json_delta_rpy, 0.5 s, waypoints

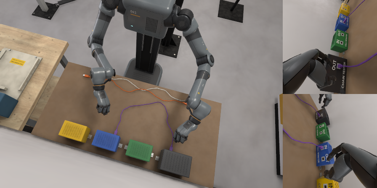R 686 -72 124, 55 -15 -82, 56 79 23, 18, tips 16 22 123, 26 69 125, 6 44 74, -13 40 66. L 698 415 115, 56 20 -81, -66 69 -28, 17, tips 16 -23 123, 26 -69 125, 6 -44 74, -13 -40 66. Base. Camera 883 188 1085, -36 -7 -93, -31 95 5

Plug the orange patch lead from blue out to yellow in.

{"right": {"position": {"x": -69.0, "y": -67.8, "z": -3.2}, "rotation": {"roll": -2.5, "pitch": 1.4, "yaw": -20.8}, "thumb": {"thumb_x": -0.5, "thumb_y": 0.0, "thumb_z": -0.2}, "index": {"index_x": 0.4, "index_y": 0.1, "index_z": 0.0}, "middle": {"middle_x": 0.0, "middle_y": 0.0, "middle_z": 0.4}, "ring": {"ring_x": -0.1, "ring_y": -0.4, "ring_z": 0.7}}, "left": {"position": {"x": -60.0, "y": 7.0, "z": 1.4}, "rotation": {"roll": -0.3, "pitch": 3.5, "yaw": 19.9}, "thumb": {"thumb_x": 0.9, "thumb_y": 0.0, "thumb_z": 1.0}, "index": {"index_x": 0.1, "index_y": 0.6, "index_z": 0.0}, "middle": {"middle_x": 0.0, "middle_y": 0.0, "middle_z": -0.2}, "ring": {"ring_x": -0.3, "ring_y": 0.1, "ring_z": -0.3}}, "base": {"forward": 0.3, "left": 0.0, "turn_left": 0.0}}
